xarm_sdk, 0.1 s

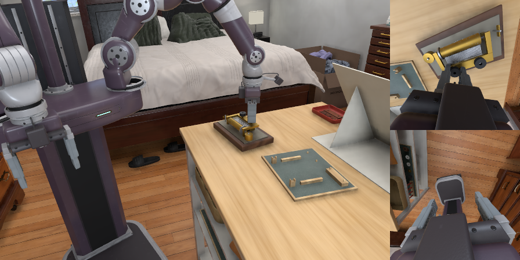R 336 -112 185, 0 0 -100, 0 -100 0, 94. L 284 544 80, 0 0 -100, -71 70 0, 24. Base. Camera 925 -123 505, -75 49 -45, 58 81 -7
right.set_servo_cartesian([335.8, -112.5, 184.6, 179.9, 0.1, 0.0])
right.set_gripper_position(850)
left.set_servo_cartesian([284.4, 544.3, 80.3, -180.0, -0.3, -134.7])
left.set_gripper_position(214)
base.move(0.0, 0.0, 0.0)

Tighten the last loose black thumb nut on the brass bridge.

right.set_servo_cartesian([335.6, -112.5, 184.6, 179.9, 0.1, 0.0])
left.set_servo_cartesian([284.6, 544.0, 80.3, -179.9, -0.4, -134.8])
left.set_gripper_position(110)
base.move(-0.2, 0.0, 0.0)
